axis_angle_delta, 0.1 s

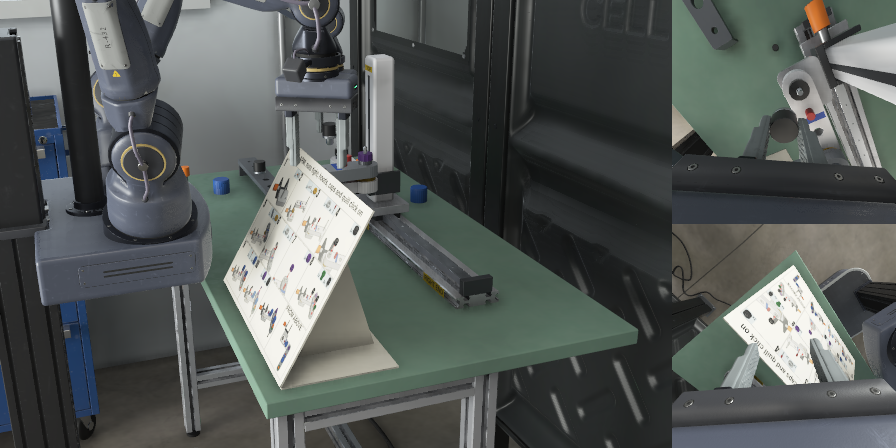R 284 -400 331, 0 0 -100, -84 54 0, 60. L 483 133 240, 0 2 -100, 84 -54 -1, 30. Base. Camera -81 -1532 664, 31 89 -34, 94 -33 -2

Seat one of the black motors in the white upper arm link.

right position: 0.0 0.0 0.0
left position: 1.8 -4.8 -0.6; rotation: 0.07 -0.08 0.99 1.8; gripper: 1.9
base: 0.0 0.0 0.0
